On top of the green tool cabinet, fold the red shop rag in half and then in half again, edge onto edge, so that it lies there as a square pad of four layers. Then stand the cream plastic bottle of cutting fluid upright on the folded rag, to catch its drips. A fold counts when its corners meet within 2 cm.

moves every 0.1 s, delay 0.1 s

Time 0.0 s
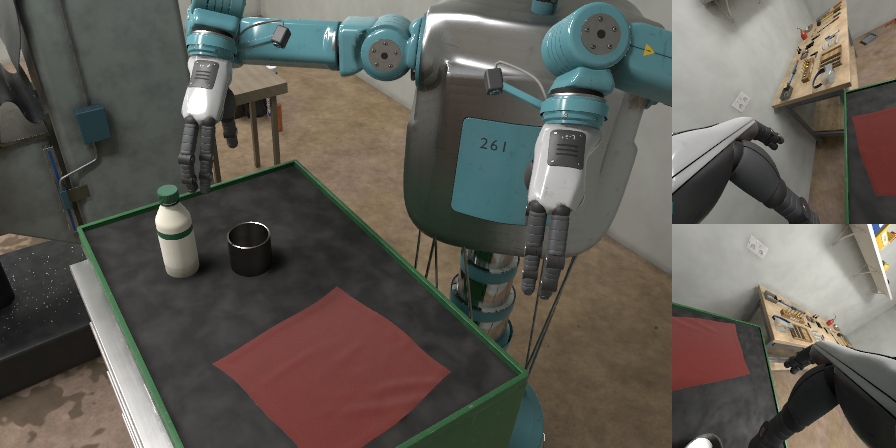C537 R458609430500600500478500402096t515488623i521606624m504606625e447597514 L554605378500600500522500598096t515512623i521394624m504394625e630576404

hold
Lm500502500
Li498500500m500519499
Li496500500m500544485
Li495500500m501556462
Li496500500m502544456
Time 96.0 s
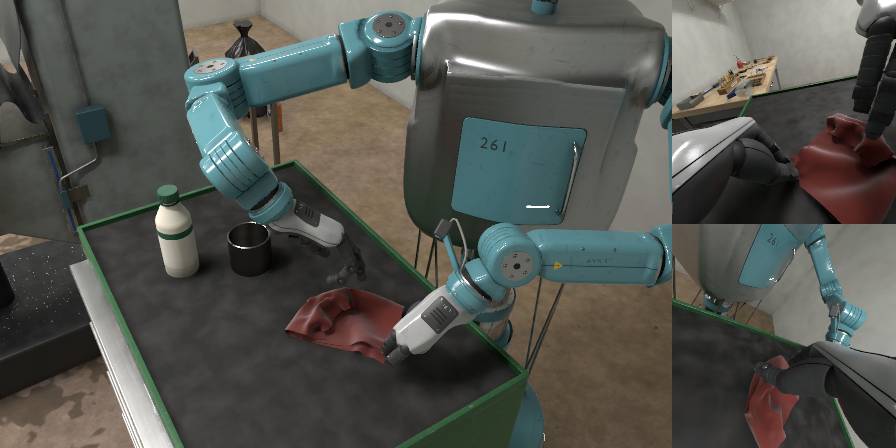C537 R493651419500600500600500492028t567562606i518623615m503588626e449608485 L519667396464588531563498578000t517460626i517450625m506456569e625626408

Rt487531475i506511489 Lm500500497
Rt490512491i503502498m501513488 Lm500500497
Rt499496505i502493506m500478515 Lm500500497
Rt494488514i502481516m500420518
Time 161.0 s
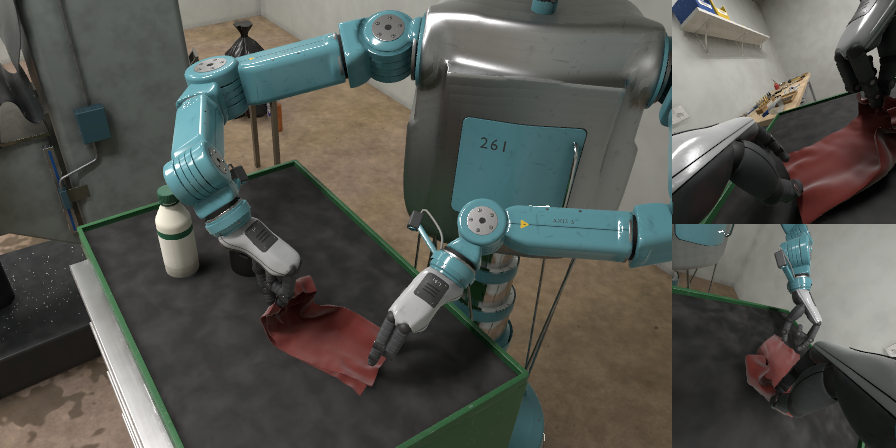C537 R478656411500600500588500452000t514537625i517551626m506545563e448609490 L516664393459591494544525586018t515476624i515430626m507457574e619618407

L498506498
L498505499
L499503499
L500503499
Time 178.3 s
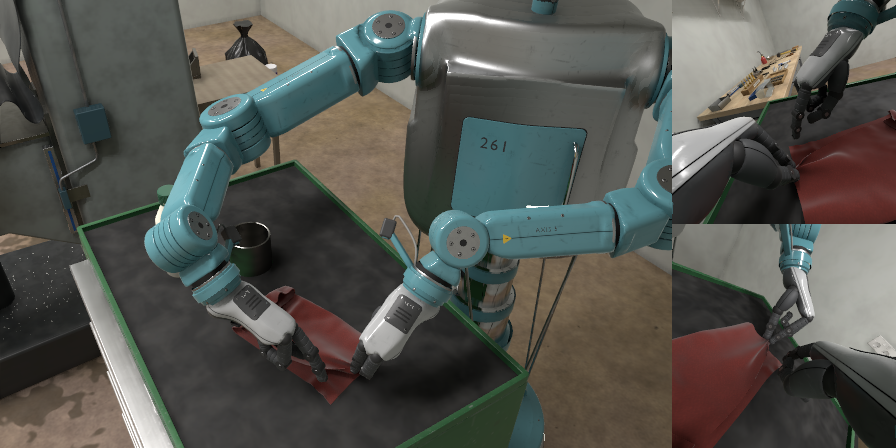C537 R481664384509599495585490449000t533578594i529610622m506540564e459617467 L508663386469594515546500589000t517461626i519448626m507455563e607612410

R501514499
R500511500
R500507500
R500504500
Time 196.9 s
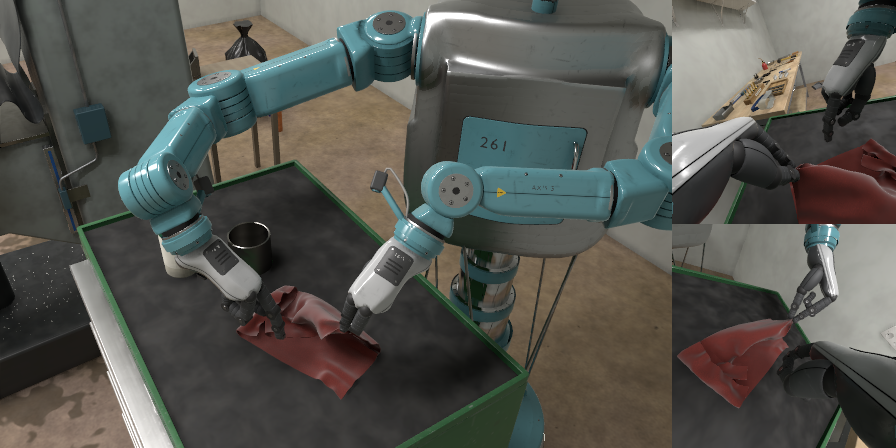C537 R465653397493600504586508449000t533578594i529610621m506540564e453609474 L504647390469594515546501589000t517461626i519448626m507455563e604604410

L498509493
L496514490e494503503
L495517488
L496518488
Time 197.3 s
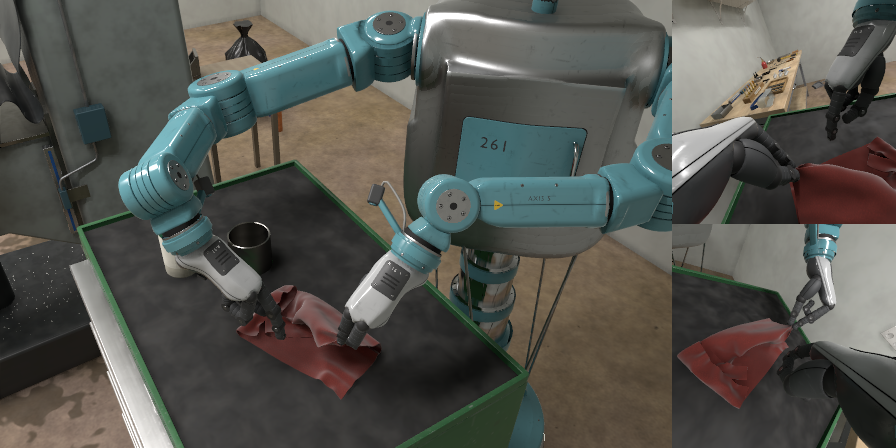C537 R465653397493600504586508449000t533578594i529610621m506540564e453609474 L503651386469594515546501589000t517461626i519448626m507455563e603605411

L498520490
L499519492500499500500
L499516494
L500513497
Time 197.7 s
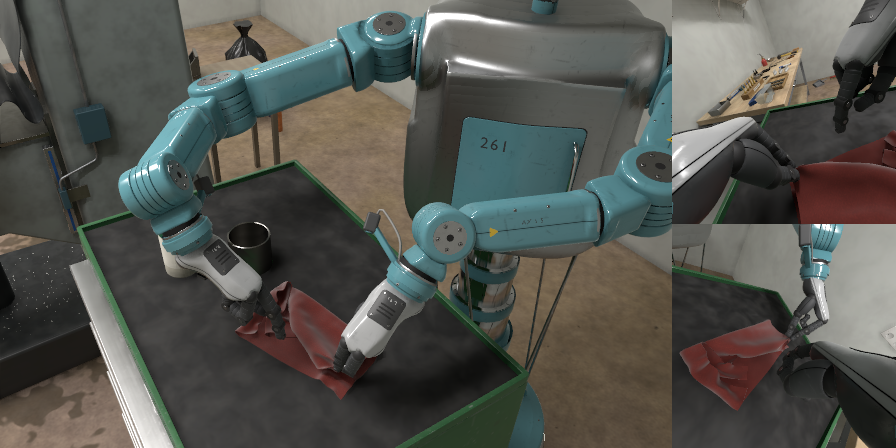C537 R465653397493600504586508449000t533578594i529610621m506540564e453609474 L502659383469594515545501589000t517461626i519448626m507455563e600609413

L500510498
L501506498
L500502499
hold
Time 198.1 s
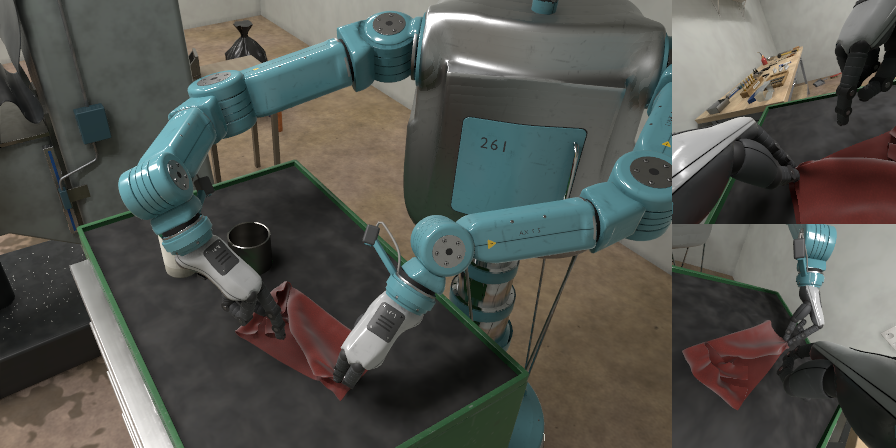C537 R465653397493600504586508449000t533578594i529610621m506540564e453609474 L502663382469594515545501589000t517461626i519448626m507455563e600611414

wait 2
L500505500
L500509500500501500500
L500509500
L500506499
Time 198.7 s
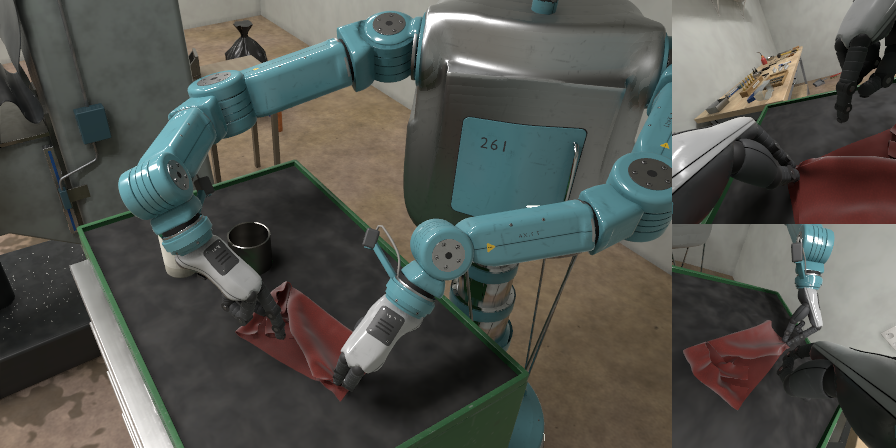C537 R465653397493600504586508449000t533578594i529610621m506540564e453609474 L502664382469594515546501589000t517461626i519448626m507455563e599613414

L500504499
L500503500
L500503500
L500503500
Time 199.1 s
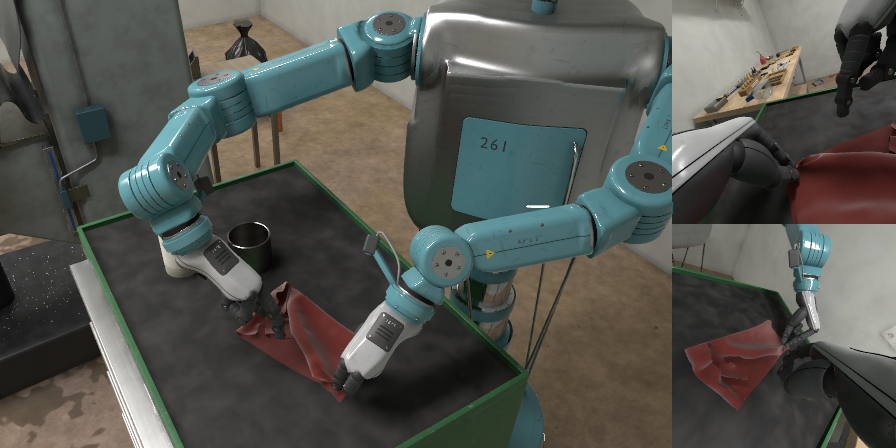C537 R465653397493600504586508449000t533578594i529610621m506540564e453609474 L502667381469594515546501589000t517461626i519448626m507455563e599614415

hold
hold
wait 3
R499504508500500502500
R497508517501500503500
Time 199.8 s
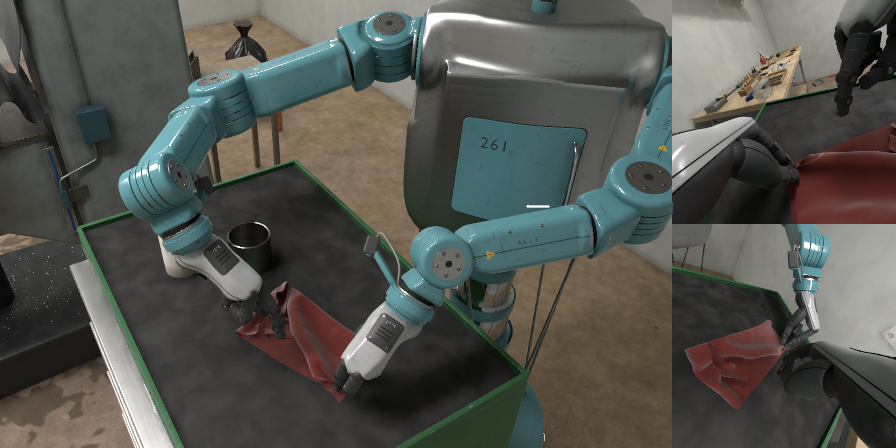C537 R465653397493600504586508449000t533578594i529610621m506540564e453609474 L502667381469594515546501589000t517461626i519448626m507455563e599614415

R495513526502500503500
R495517530502500503500
R495517524
R496516514501500501500
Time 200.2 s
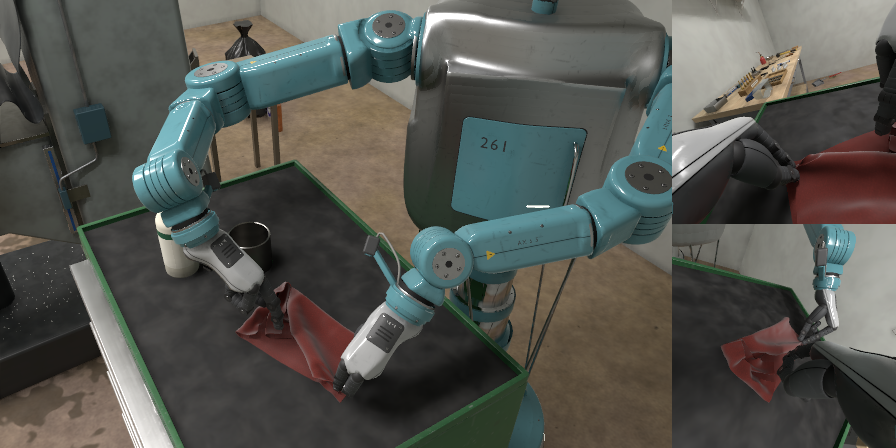C537 R463659408488599506585513449000t533578594i529610621m506540564e450609484 L502667381469594515546501589000t517461626i519448626m507455563e599614415

R497514507
R498511504
R498507501
R499505500
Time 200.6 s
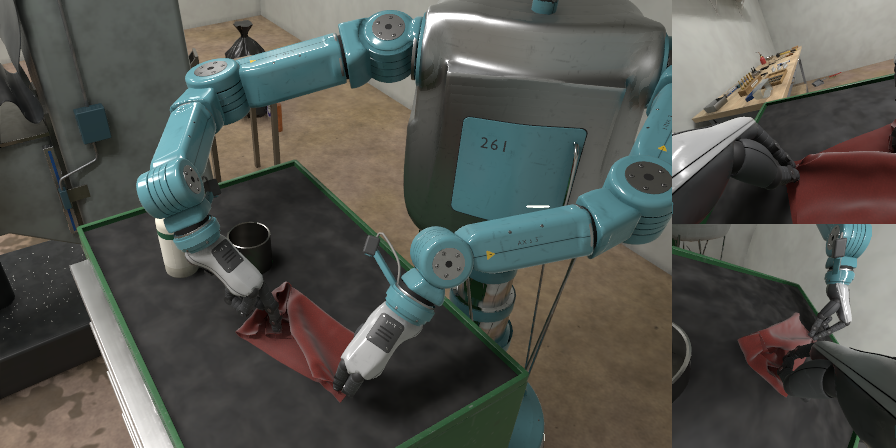C537 R462665412488599507585514449000t533578594i529610621m506540564e449610488 L502667381469594515546501589000t517461626i519448626m507455563e599614415

R500503499
R500502500
hold
hold
hold
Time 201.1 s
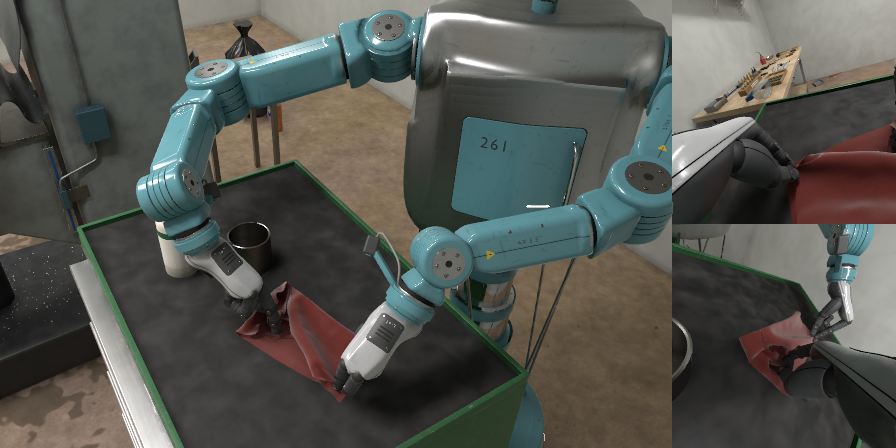C537 R462666412488599507585514449000t533578594i529610621m506540564e449611488 L502667381469594515546501589000t517461626i519448626m507455563e599614415

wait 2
R497500499501500502500i500499500
R494499499502501504500
R493499499502501504500
R493499500502500503500
R494499500502500503500
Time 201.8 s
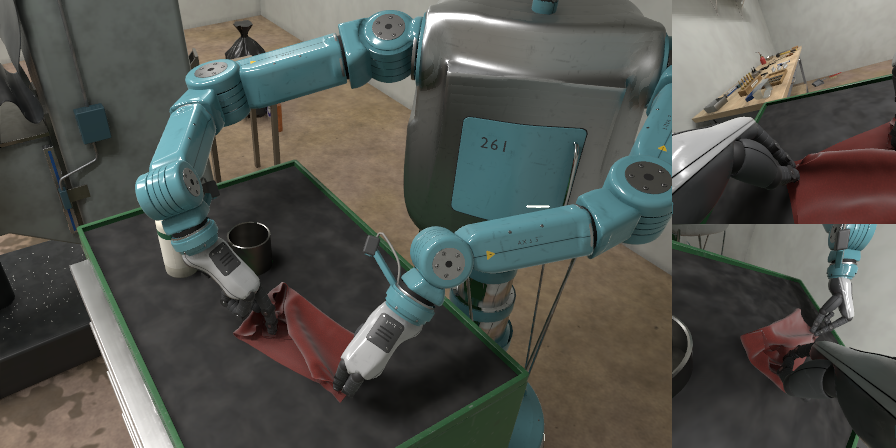C537 R460665411485598509584518449000t533578594i529611621m506540564e449610487 L502667381469594515546501589000t517461626i519448626m507455563e599614415

R495499499i499498501
R497500499501500502500
R499500500
hold
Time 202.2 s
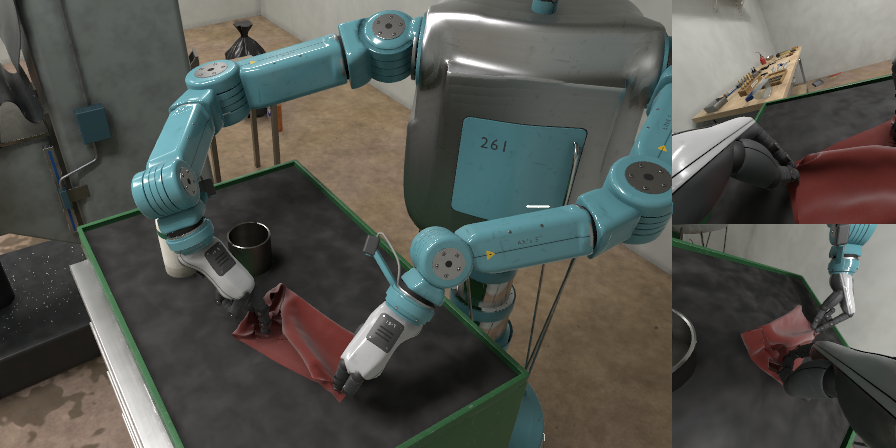C537 R458665411482598511584521449000t533578594i529610621m506540564e449610486 L502667381469594515546501589000t517461626i519448626m507455563e599614415

hold
Ri500498501
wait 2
R496501499501499501500
R493500499502499502500
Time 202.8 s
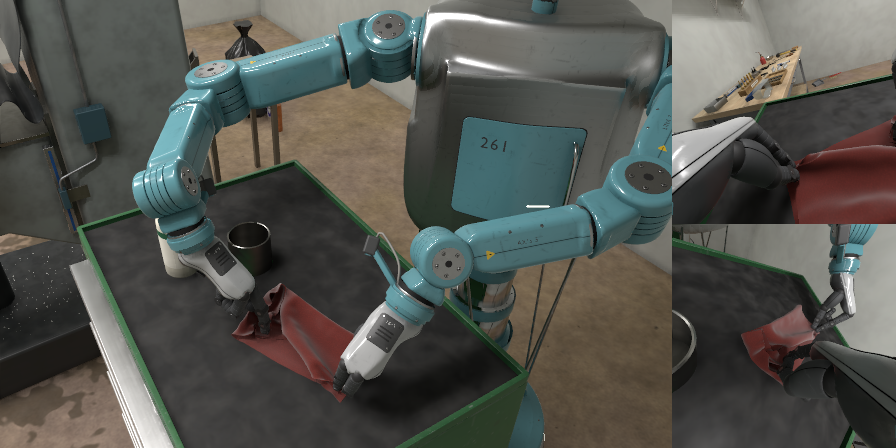C537 R458664411481598511584522450000t533578594i528610621m506540564e449610486 L502667381469594515546501589000t517461626i519448626m507455563e599614415

R491499499502500503500
R491499500502500503500
R493500500502500503500
R496500500
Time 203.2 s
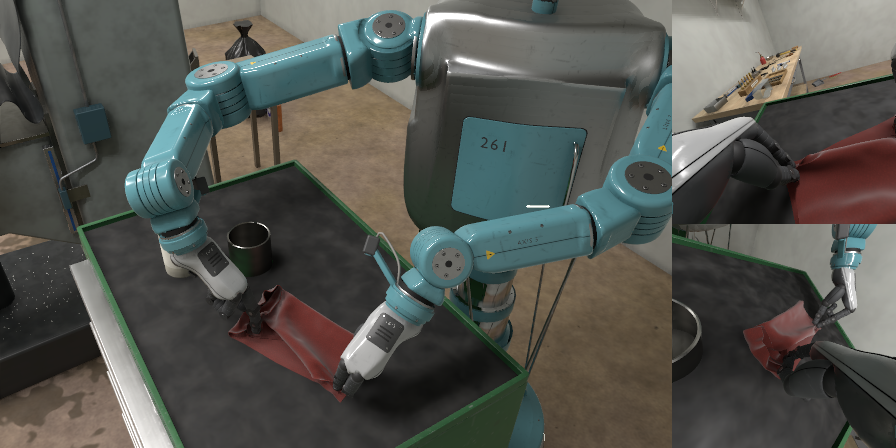C537 R454664411478597513583526451000t533578594i529610621m506540564e450610484 L502667381469594515546501589000t517461626i519448626m507455563e599614415

hold
R498501500500500501500
R499501500
Ri500497500
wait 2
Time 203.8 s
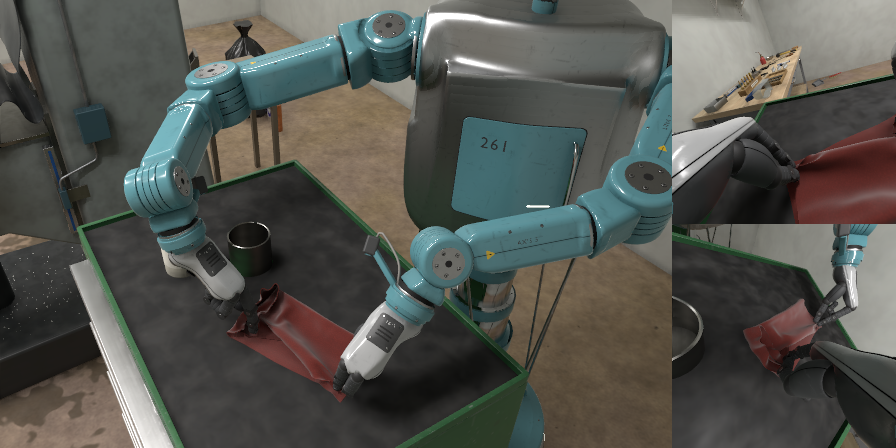C537 R454664411477596514583527451000t533578594i529610621m506540564e450610484 L502667381469594515546501589000t517461626i519448626m507455563e599614415

hold
Ri500500501
hold
R497500501501500502500
R495499502502500504500
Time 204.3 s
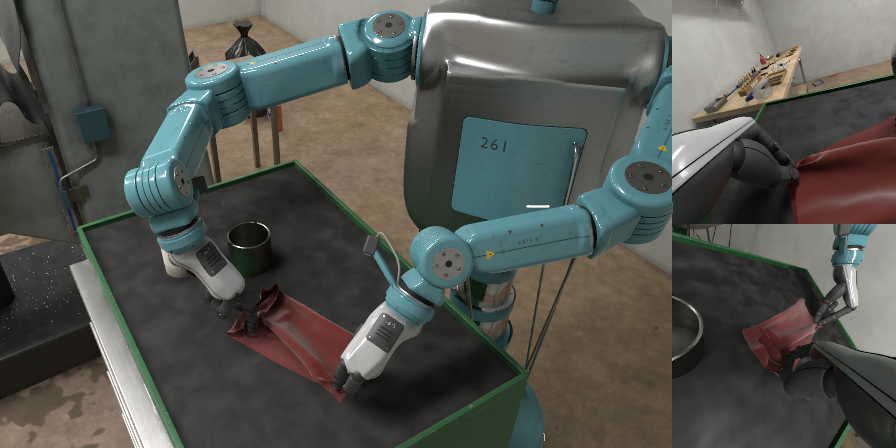C537 R454664412477596514583527451000t533578594i529609622m506540564e450610484 L502667381469594515546501589000t517461626i519448626m507455563e599614415

R494499502503500504500i500499500
R493499502502500504500
R494500501502500503500
R495500501i499498501
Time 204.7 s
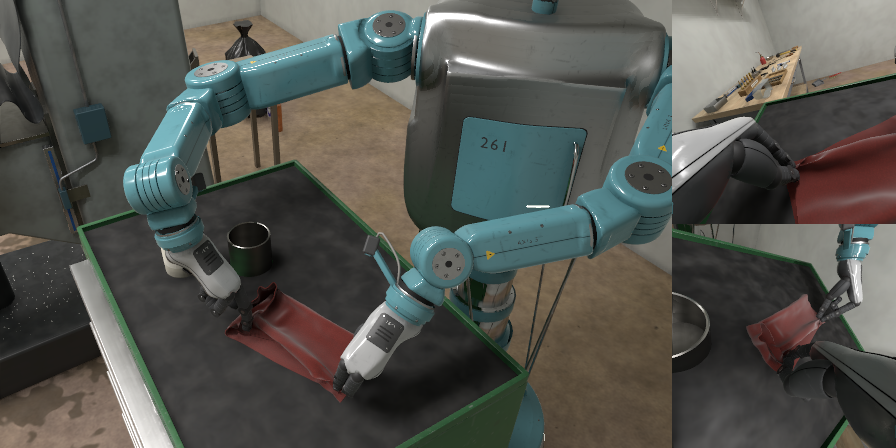C537 R451663413472594517581533452000t533578594i529610621m506540564e450609483 L502667381469594515546501589000t517461626i519448626m507455563e599614415

R497500500501500502500
hold
R500501500
hold
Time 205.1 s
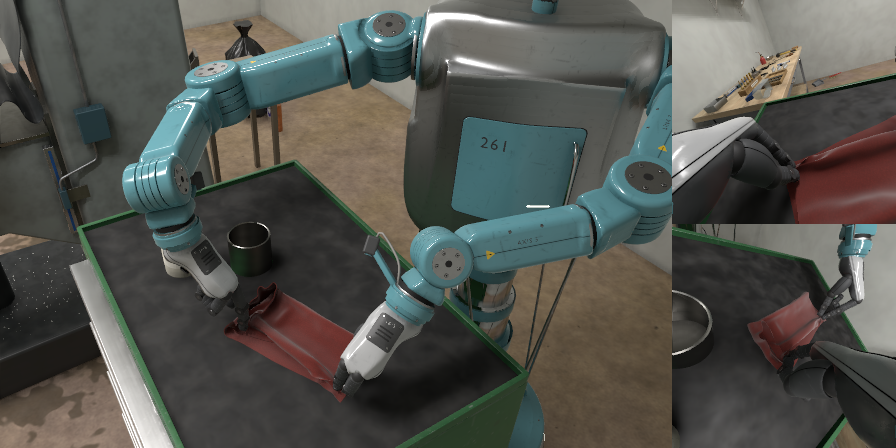C537 R450662413470594518581535452000t533578594i529610621m506540564e450609483 L502667381469594515546501589000t517461626i519448626m507455563e599614415

hold
R496501501
R494501501i500497501
R493501501501501501500
R494501501
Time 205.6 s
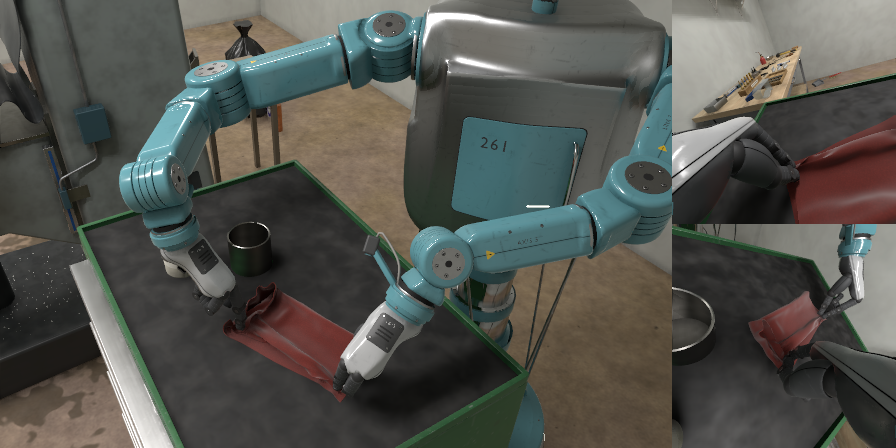C537 R449662413470594518581535452000t533578594i529610621m506540564e450609483 L502667381469594515546501589000t517461626i519448626m507455563e599614415

hold
Ri499497501
hold
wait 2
R501494499500499501500i499496501
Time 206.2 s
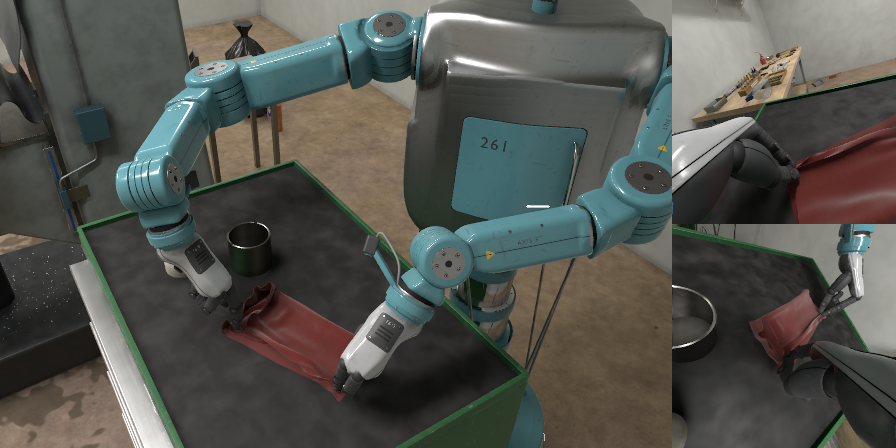C537 R448662413470594519580535452000t533578594i529611621m506540564e450609483 L502667381469594515546501589000t517461626i519448626m507455563e599614415

R505486499e499493501
R516481498i500499500e499492501
R525481499499500499500i501502500e498492502
R526484499499500498500i501503499e499496501
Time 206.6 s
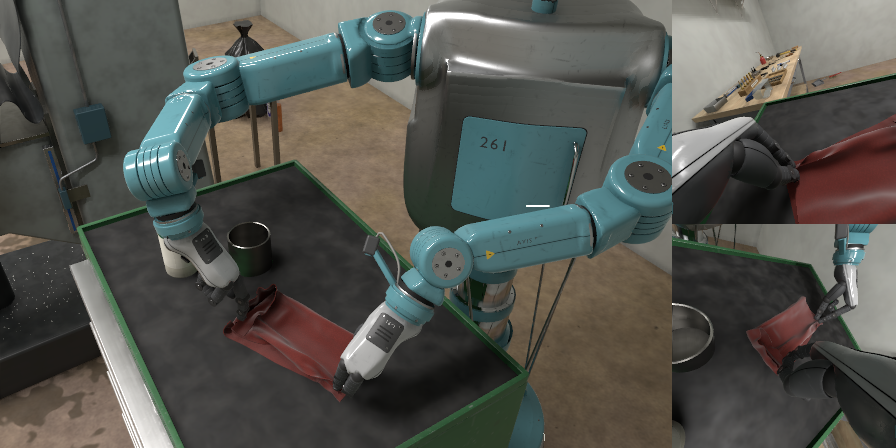C537 R452656413469593518580536452000t533578594i528607622m506540564e450607483 L502667381469594515546501589000t517461626i519448626m507455563e599614415

R523488500499500498500e499498502
R519491500499500498500
R514493500499500498500
hold
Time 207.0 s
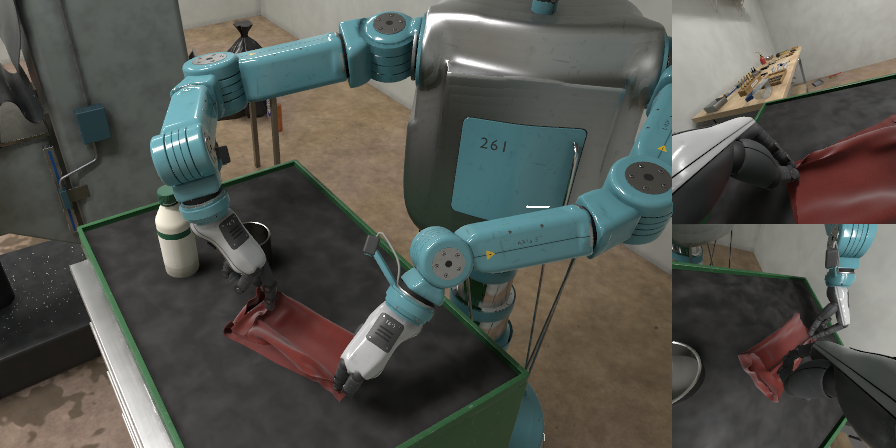C537 R462651413472594516581533452000t533578594i529610621m506540564e449605484 L502667381469594515546501589000t517461626i519448626m507455563e599614415

R502499500
hold
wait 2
R500501499t500493508i498500501
Rt497471524i493498502m500501503
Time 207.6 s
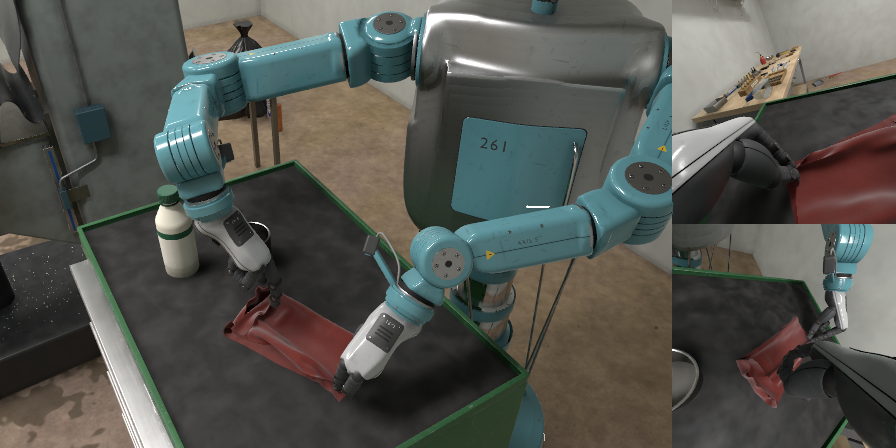C537 R463651413472595516581532452000t533578594i529610621m506540564e449605484 L502667381469594515546501589000t517461626i519448626m507455563e599614415

Rt491443532i491497503m500502507
Rt485421522i492496502m501501507
Rt486439509i492497501m501501506
Rt490460497m500502505
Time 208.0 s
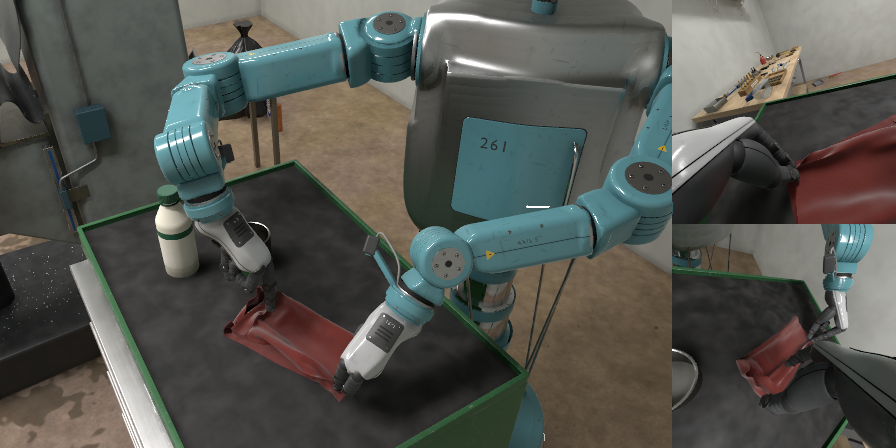C537 R463651413472595516581532452043t523516628i520607623m506541571e449605484 L502667381469594515546501589000t517461626i519448626m507455563e599614415

Rt495482496m500502503
hold
Rt499503500i500497501
Rt500512501i500492502
Rt500513501i500489502
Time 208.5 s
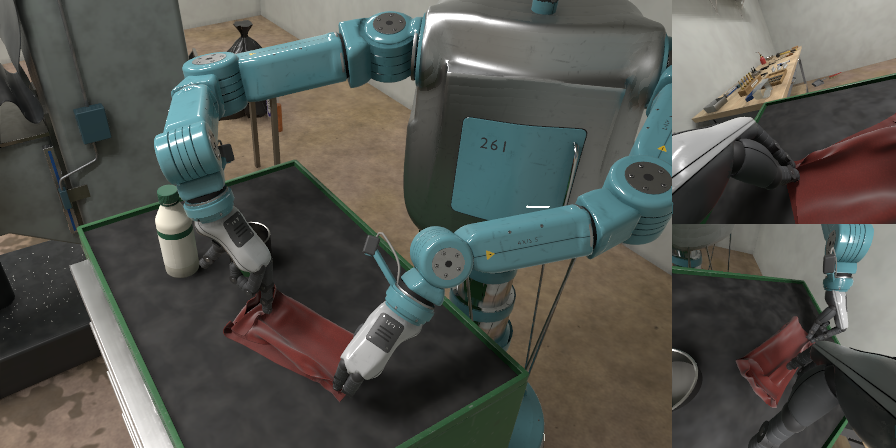C537 R463651413472595516581532452070t515490624i515606624m506543574e449605484 L502667381469594515546501589000t517461626i519448626m507455563e599614415

Rt500512500i500488501
Rt500511500i500488500
Rt500512500i500490500
Rt500513500i500490500
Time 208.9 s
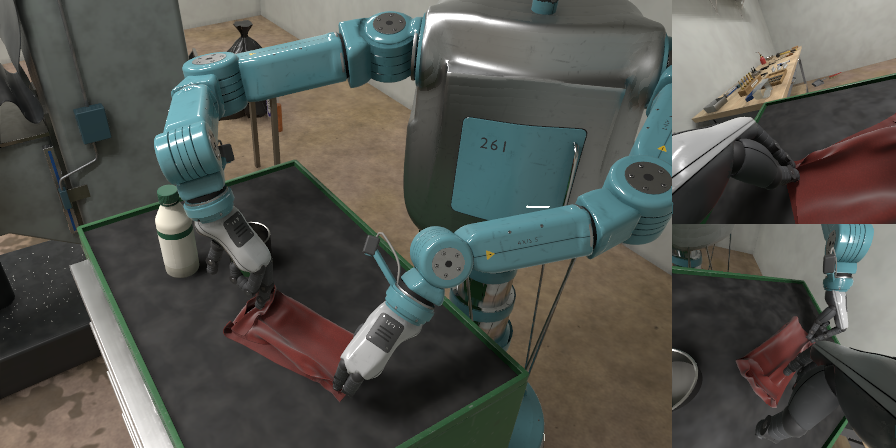C537 R463651413472595516581532452047t516505625i515591626m506543574e449605484 L502667381469594515546501589000t517461626i519448626m507455563e599614415

Rt500510500i500489500
Rt500503500i500490500
Rt500501500i500496500
Rt500502500i500496500
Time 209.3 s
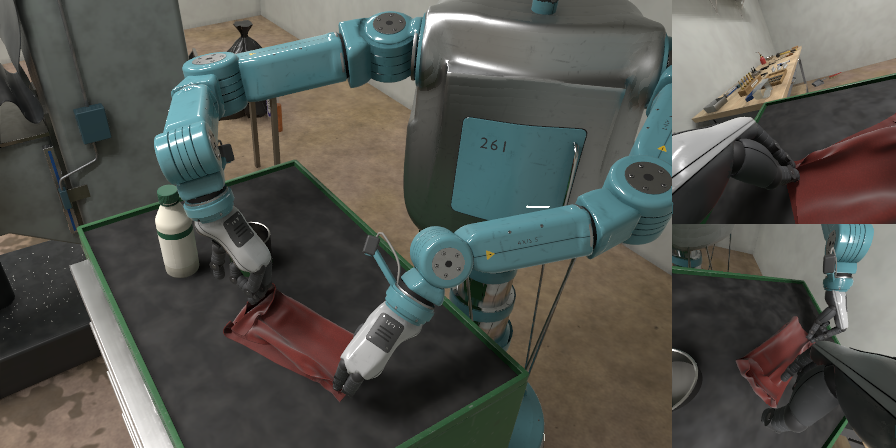C537 R463651413472595516581532452028t516517625i515578626m506543574e449605484 L502667381469594515546501589000t517461626i519448626m507455563e599614415

Rt500502499i500496499
Rt500506499i500491499m500500498
Rt500501500i500498500m500501500
Ri500502500m500500501
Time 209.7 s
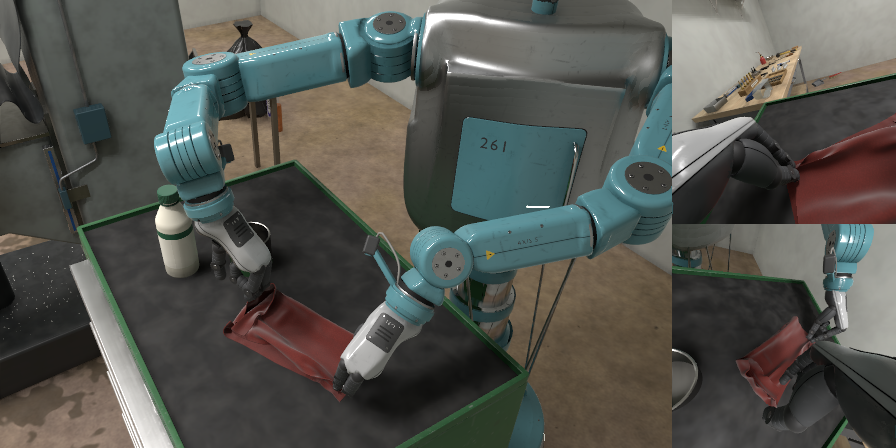C537 R463651413472595516581532452022t516520624i515571625m506543573e449605484 L502667381469594515546501589000t517461626i519448626m507455563e599614415

Rm500500501
hold
hold
R504503502500501499500
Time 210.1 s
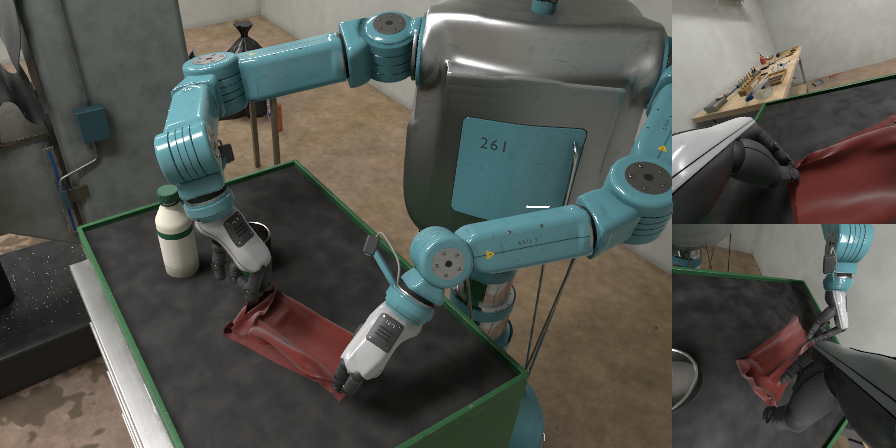C537 R463651413472595516581532452025t515519625i515574625m506544574e449605484 L502667381469594515546501589000t517461626i519448626m507455563e599614415

R508507505500502499500
R512512508499503498500
R515514510499504498500
R515517510499504498500
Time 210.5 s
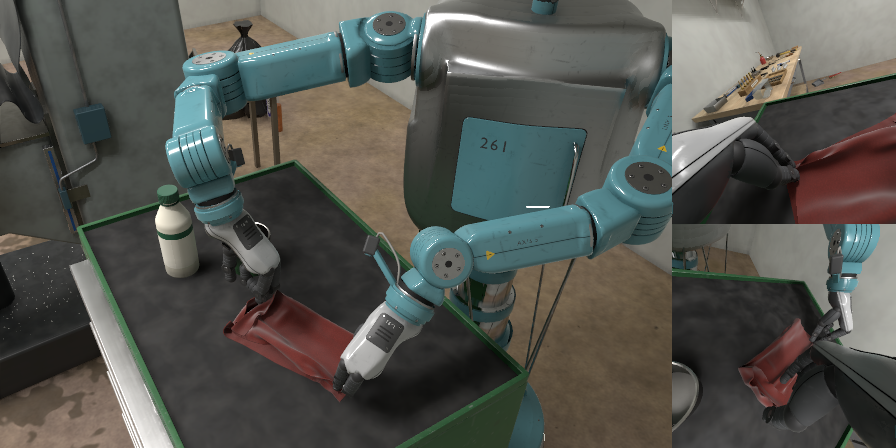C537 R467655415475595516580530449025t515519625i515574625m506544574e449606486 L502667381469594515546501589000t517461626i519448626m507455563e599614415

R512519509499503498500
R507518506
R503514503500501499500
R501510501
